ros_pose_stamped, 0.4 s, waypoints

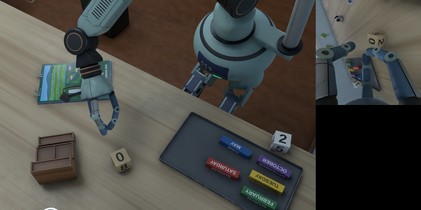R 560 -8 127, 34 65 -68, -64 -38 -67, 19, tips 0 -39 147, 7 -2 144, -6 -2 144. Base. Camera 849 446 967, -43 -39 -82, -67 75 0
pose: {position: {x: 0.5600, y: -0.0079, z: 0.1272}, orientation: {x: -0.829, y: 0.391, z: -0.016, w: 0.399}}
gripper: {position: 0.0189}
thumb: {thumb_x: 0.0000, thumb_y: -0.0389, thumb_z: 0.1470}
index: {index_x: 0.0067, index_y: -0.0015, index_z: 0.1441}
middle: {middle_x: -0.0062, middle_y: -0.0023, middle_z: 0.1437}
base: {forward: 0.0000, left: 0.0000, turn_left: 0.000}

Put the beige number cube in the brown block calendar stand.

pose: {position: {x: 0.5510, y: 0.0088, z: 0.1016}, orientation: {x: -0.792, y: 0.465, z: 0.025, w: 0.395}}
gripper: {position: 0.0150}
thumb: {thumb_x: 0.0000, thumb_y: -0.0389, thumb_z: 0.1465}
index: {index_x: 0.0030, index_y: -0.0022, index_z: 0.1421}
middle: {middle_x: -0.0027, middle_y: -0.0026, middle_z: 0.1421}
base: {forward: -0.0005, left: 0.0000, turn_left: 0.000}
